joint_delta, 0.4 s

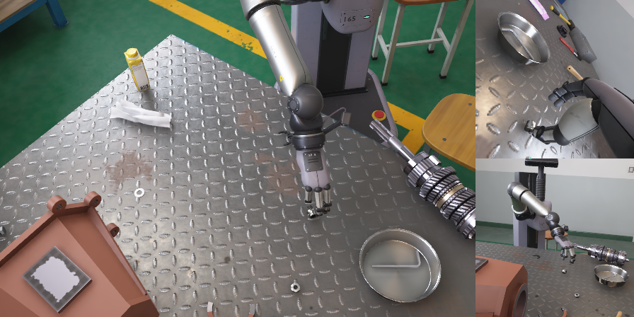R joints 136 28 22 83 -70 -24 40, 646 -203 70, 12 0 -99, 99 1 12, 44, tips 13 11 105, 20 68 105, 5 68 105, -8 34 56. Torso joints 448. Camera 1156 -351 930, -59 -1 -80, 9 99 -8

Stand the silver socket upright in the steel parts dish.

R509506492511498498500500t500500500i500499500m500500500r500500500
